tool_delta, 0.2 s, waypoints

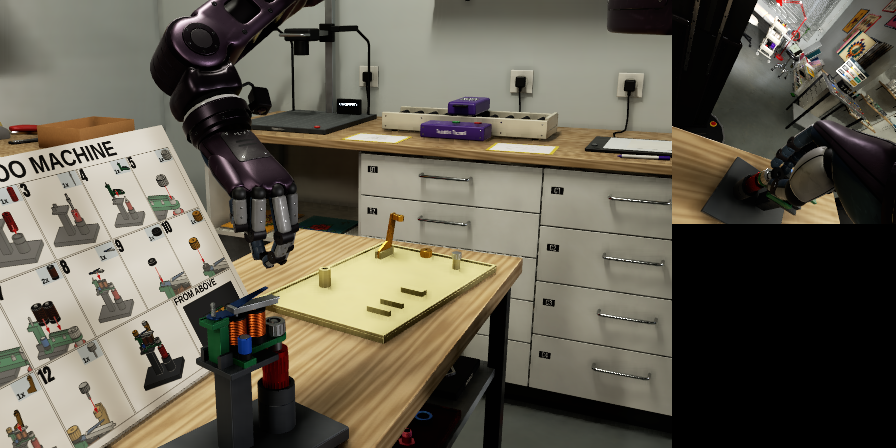R -66 216 679, 1 100 1, 67 0 -74, 11, tips 12 26 105, 20 48 106, 5 50 105, -8 34 53, -18 33 48. Base. Camera 402, 0 27 96, 100 0 0

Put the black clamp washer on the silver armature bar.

R464513495500498519496t500503500i500498499m501500500r500500500l500500500 B500500500
